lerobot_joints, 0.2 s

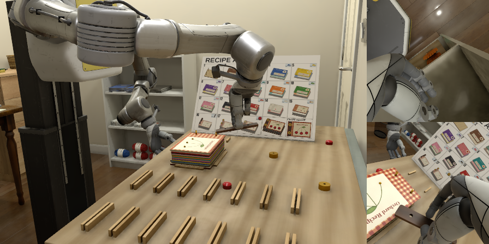R joints 68 45 -68 99 109 -64 -51, 579 -60 949, -4 -2 -100, -35 94 0, 5, tips 17 36 122, 19 67 124, 7 49 68, -11 46 60. L joints -14 51 -75 128 -36 -70 -92, 275 232 752, 94 0 -34, 34 1 94, 14, tips 16 -36 134, 25 -66 136, 6 -66 135, -11 -67 131. Torso joints 773. Base. Camera 778 -938 1198, -36 90 -25, 93 37 -4
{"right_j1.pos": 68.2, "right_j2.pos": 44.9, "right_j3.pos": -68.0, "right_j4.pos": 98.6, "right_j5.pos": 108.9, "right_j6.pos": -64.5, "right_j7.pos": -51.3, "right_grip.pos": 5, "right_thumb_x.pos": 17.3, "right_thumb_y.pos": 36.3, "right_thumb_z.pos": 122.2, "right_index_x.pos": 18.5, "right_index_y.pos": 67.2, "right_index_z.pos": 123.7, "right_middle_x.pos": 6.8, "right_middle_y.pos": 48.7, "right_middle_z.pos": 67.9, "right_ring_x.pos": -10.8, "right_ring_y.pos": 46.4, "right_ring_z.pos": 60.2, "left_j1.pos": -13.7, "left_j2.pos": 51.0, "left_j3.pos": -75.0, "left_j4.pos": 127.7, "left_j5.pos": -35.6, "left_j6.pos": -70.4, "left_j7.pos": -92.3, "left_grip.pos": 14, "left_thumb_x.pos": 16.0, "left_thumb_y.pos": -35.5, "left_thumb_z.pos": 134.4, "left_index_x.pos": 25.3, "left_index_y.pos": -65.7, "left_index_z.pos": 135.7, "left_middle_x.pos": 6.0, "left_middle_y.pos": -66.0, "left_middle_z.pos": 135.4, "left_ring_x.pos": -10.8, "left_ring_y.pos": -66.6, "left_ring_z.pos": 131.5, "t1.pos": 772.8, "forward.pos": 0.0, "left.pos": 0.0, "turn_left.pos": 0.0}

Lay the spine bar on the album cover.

{"right_j1.pos": 67.7, "right_j2.pos": 47.1, "right_j3.pos": -70.8, "right_j4.pos": 110.8, "right_j5.pos": 102.5, "right_j6.pos": -56.1, "right_j7.pos": -30.9, "right_grip.pos": 0, "right_thumb_x.pos": 18.0, "right_thumb_y.pos": 43.3, "right_thumb_z.pos": 119.9, "right_index_x.pos": 19.5, "right_index_y.pos": 60.5, "right_index_z.pos": 120.9, "right_middle_x.pos": 6.8, "right_middle_y.pos": 47.9, "right_middle_z.pos": 68.4, "right_ring_x.pos": -10.7, "right_ring_y.pos": 46.0, "right_ring_z.pos": 60.6, "left_j1.pos": -13.7, "left_j2.pos": 51.0, "left_j3.pos": -75.0, "left_j4.pos": 127.7, "left_j5.pos": -35.5, "left_j6.pos": -70.4, "left_j7.pos": -92.3, "left_grip.pos": 14, "left_thumb_x.pos": 15.9, "left_thumb_y.pos": -35.6, "left_thumb_z.pos": 134.4, "left_index_x.pos": 25.2, "left_index_y.pos": -65.7, "left_index_z.pos": 135.7, "left_middle_x.pos": 6.0, "left_middle_y.pos": -65.9, "left_middle_z.pos": 135.3, "left_ring_x.pos": -10.9, "left_ring_y.pos": -66.6, "left_ring_z.pos": 131.5, "t1.pos": 772.8, "forward.pos": 0.2, "left.pos": 0.1, "turn_left.pos": 0.0}
